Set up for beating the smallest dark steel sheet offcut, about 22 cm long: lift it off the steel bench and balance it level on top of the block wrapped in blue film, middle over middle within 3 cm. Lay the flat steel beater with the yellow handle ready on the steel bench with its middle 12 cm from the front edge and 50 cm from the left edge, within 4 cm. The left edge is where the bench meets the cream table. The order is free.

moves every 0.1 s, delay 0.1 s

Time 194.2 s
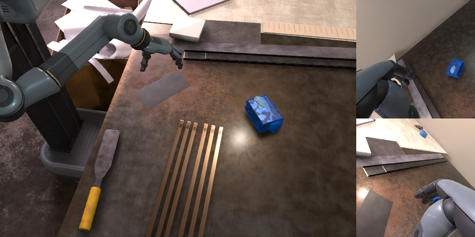C553 R487671434498600503593500537096t517487622i529606623m506607625r482607621e399632360 L505593470500600500401500517096t517513622i529394623m506393625r482393621e461574559

R510539533500493500500
R510539533501493499500
R509540532501494499500
R508540529501494499500
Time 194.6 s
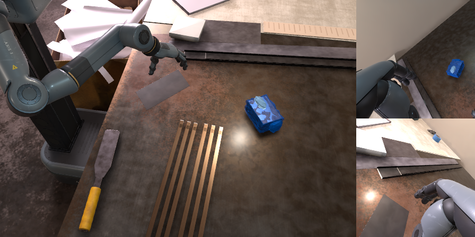C553 R491688449498600504588500547096t517487622i529606623m506607625r482607621e406641371 L505593470500600500401500517096t517513622i529394623m506393625r482393621e461574559

R507539523500494499500
R505536514500496500500
R503532506500497500500
R502526501501497500500
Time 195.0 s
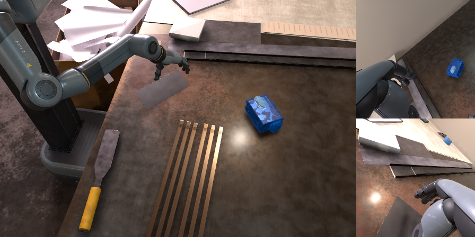C553 R494705458497600504585500553096t517487622i529606623m506607625r482607621e410647380 L505593470500600500401500517096t517513622i529394623m506393625r482393621e461574559

R500520500
R500511499
R500503500500500499500
hold
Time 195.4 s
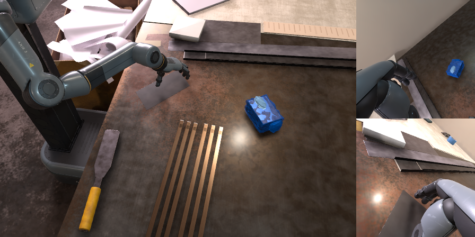C553 R494712458498600505583499555096t517487622i529606623m506607625r482607621e409649383 L505593470500600500401500517096t517513622i529394623m506393625r482393621e461574559

hold
R501506502
R501511503500499500500
R500511502
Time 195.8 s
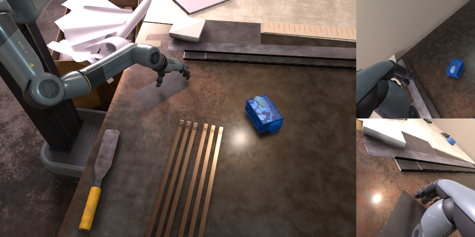C553 R494714459498600505583499556096t517487622i529606623m506607625r482607621e409649383 L505593470500600500401500517096t517513622i529394623m506393625r482393621e461574559

R500508500
R497507498499500501500
R495506497
R494505497
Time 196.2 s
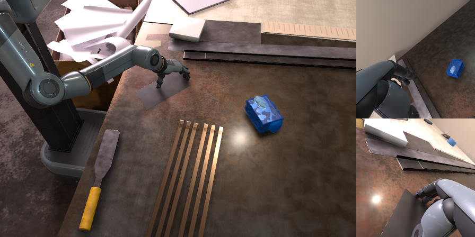C553 R494715459499600505583498556096t517487622i529606623m506608624r482607621e409650384 L504593470500600500401500517096t517513622i529394623m506393625r482393621e461574559

R493505497
R490505495
R487505493500501502500m500495502
R485505491500503502500m500493502
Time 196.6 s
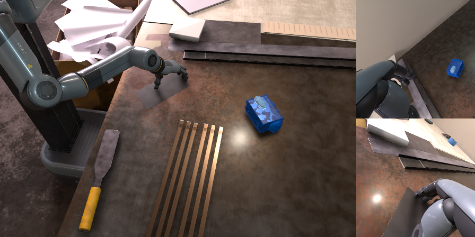C553 R491715458499600505583498556096t517487622i529606623m506612623r482607621e407650383 L505593470500600500401500517096t517513622i529394623m506393625r482393621e461574559

R483504489499504501500m500492502e485500491
R480504487499504501500m500491502e482499489
R478503486500504502500m500491502e479500489
R476502485499505502500m500490502 L500500500
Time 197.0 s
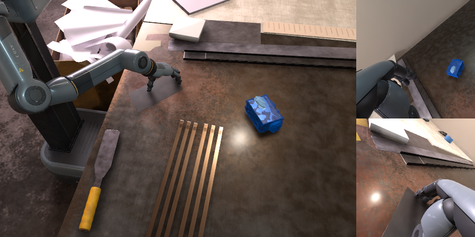C553 R484715454499600505586498552096t517486622i529606623m506611624r482607621e401650379 L505593470500600500401500517096t517513622i529394623m506393625r482393621e461574559

R475502484499505502500t501501500m500490502
R474502485499505502500
R473503484499505501500m500493501
R473503484499505501500
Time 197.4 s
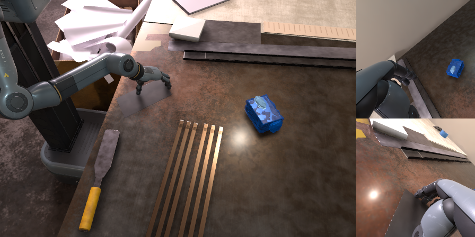C553 R474715448500600505589498546096t517488622i529606623m506606625r482607621e389651375 L505593470500600500401500517096t517513622i529394623m506393625r482393621e461574559

R474503485500504502500
R476503485500504502500
R479504486499504502500m500496501
R482504489499503502500
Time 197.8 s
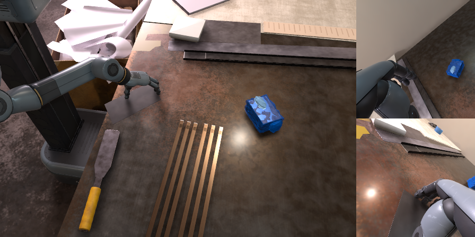C553 R464715442500600505592498540096t517487622i529606623m506605625r482607621e377649371 L505593470500600500401500517096t517513622i529394623m506393625r482393621e461574559

R485504490499503502500m500497501
R489504492
R492504494
R496504496499501502500
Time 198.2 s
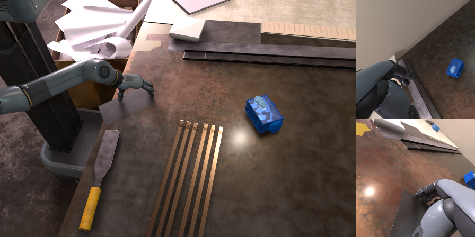C553 R459715439500600505593498537096t517487622i529606623m506607625r482607621e370648370 L505593470500600500401500517096t517513622i529394623m506393625r482393621e461574559

R498502498t499500500
R498491498
R499480498
R500483500m500501500
